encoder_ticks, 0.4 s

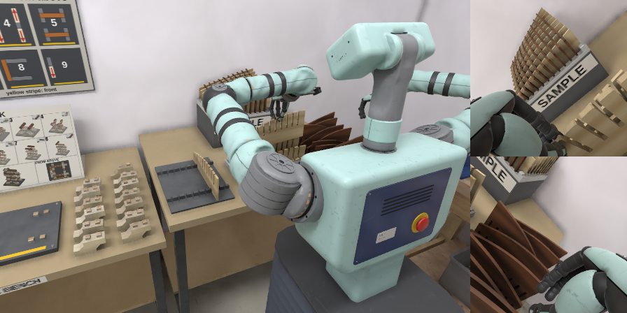R joints 78 115 -68 120 106 -59 48, 448 -419 209, 0 0 -100, 100 0 0, 14, tips 12 26 104, 17 52 105, 3 52 105. L joints 107 26 -69 92 102 -121 136, 515 -60 230, 5 0 -100, -99 -16 -5, 2, tips 13 -30 104, 18 -44 106, 3 -46 105. Torso joints 230. Base. Camera -317 493 658, 77 -36 -52, -40 -91 4
2935,3357,1273,3411,3254,1373,2592,14,12,26,104,17,52,105,3,52,105,3264,2348,1258,3094,3213,668,3591,2,13,-30,104,18,-44,106,3,-46,105,230,0,0,2048

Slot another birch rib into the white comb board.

2933,3355,1271,3411,3250,1377,2593,14,12,26,104,17,52,105,3,52,105,3254,2330,1248,3086,3200,668,3609,0,16,-41,101,17,-40,104,3,-44,104,231,0,0,2048
